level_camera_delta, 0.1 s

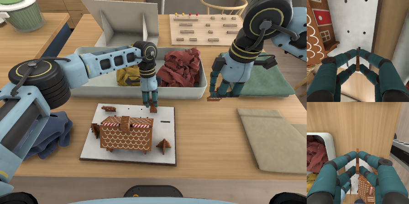R 201 340 273, 0 100 0, 0 0 -100, 0, tips 19 -9 131, 19 8 131, -19 8 130, -19 -8 131. L -7 508 345, 11 93 -35, 6 34 94, 0, tips 19 8 130, 19 -9 130, -19 -8 131, -19 8 130. Base. Head 0 55. Camera 580, 0 82 57, 100 0 0

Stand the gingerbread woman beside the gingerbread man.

R500500500500500500499t500513494i500479488m500482490r500517491 L500505501501501499499t500491496i500518490m500519490r500482490 B500500500
